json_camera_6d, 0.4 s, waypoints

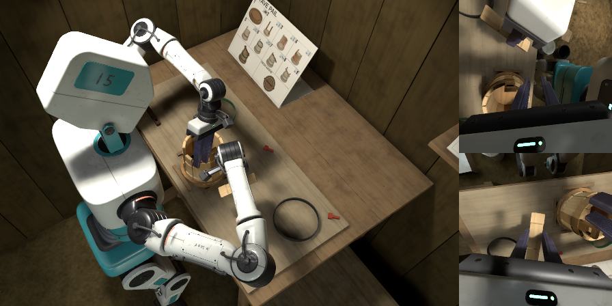R 18 106 1284, 6 40 91, -30 -87 40, 32. L -93 26 1285, -17 80 58, -61 37 -69, 30. Base. Camera 1299, 0 -56 -83
{"right": {"position": [0.018, 0.106, 1.284], "rotation": [-0.952, 0.297, -0.073, -0.301, -0.866, 0.399], "gripper": 0.032}, "left": {"position": [-0.093, 0.026, 1.285], "rotation": [0.770, 0.476, -0.426, -0.615, 0.373, -0.695], "gripper": 0.030}, "base": [0.000, 0.000, 0.000]}

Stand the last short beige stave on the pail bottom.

{"right": {"position": [0.007, 0.101, 1.256], "rotation": [-0.822, 0.549, -0.150, -0.557, -0.720, 0.414], "gripper": 0.000}, "left": {"position": [-0.040, 0.025, 1.245], "rotation": [0.810, 0.397, -0.432, -0.521, 0.149, -0.840], "gripper": 0.030}, "base": [0.000, 0.000, 0.000]}
